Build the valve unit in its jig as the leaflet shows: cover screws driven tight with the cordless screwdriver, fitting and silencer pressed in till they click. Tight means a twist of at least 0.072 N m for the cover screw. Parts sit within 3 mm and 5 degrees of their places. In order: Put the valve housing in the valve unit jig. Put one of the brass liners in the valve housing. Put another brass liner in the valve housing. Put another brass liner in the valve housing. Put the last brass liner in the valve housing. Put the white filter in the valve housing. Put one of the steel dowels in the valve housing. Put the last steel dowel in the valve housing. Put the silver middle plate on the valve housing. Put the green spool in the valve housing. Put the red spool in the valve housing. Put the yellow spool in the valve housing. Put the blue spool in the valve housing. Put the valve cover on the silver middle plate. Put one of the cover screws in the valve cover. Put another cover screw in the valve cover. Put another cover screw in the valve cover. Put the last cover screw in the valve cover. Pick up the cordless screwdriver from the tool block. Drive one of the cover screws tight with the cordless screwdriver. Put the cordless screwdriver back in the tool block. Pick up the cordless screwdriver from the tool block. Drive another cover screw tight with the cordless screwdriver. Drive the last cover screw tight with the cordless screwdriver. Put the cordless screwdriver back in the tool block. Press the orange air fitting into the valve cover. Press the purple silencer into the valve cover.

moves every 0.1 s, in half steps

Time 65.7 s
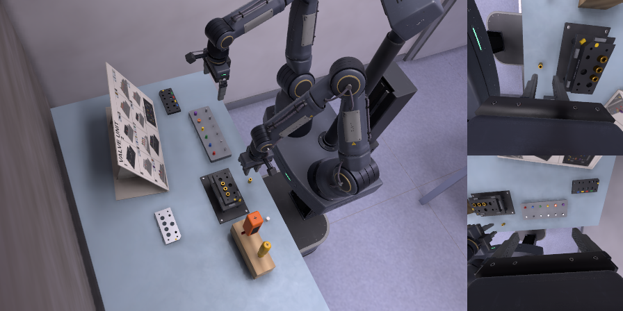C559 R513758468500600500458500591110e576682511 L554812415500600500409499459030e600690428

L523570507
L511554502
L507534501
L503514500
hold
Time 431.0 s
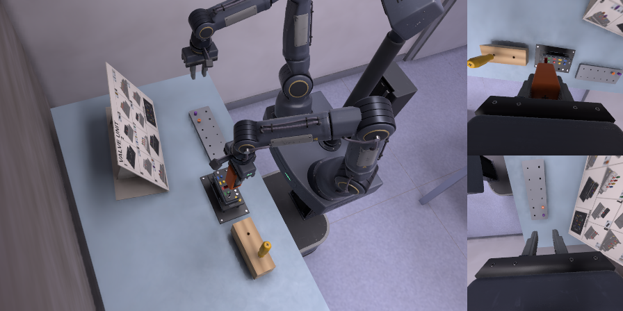C559 R499763481500600500409500459029e569683510 L533767387499600500454500589042e606680387

L503508500
hold
hold
hold
L504508498
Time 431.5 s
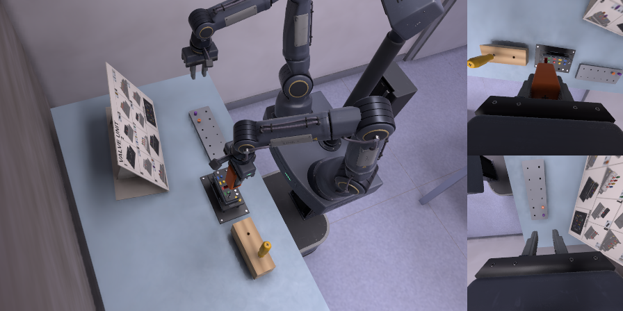C559 R499763481500600500409500459029e569683510 L533767387499600500454500589042e606680388

hold
hold
hold
hold
hold
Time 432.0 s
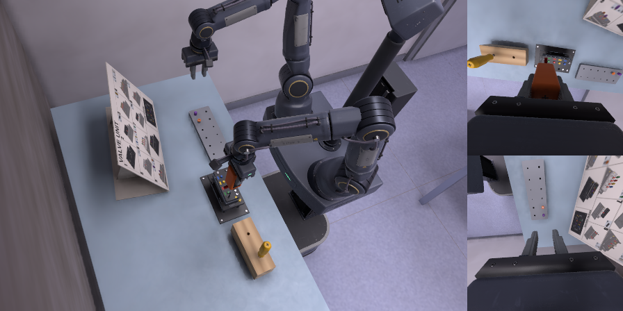C559 R499763481500600500409500459029e569683510 L533767387499600500454499589042e606680387

L504508498
hold
hold
hold
L503508500
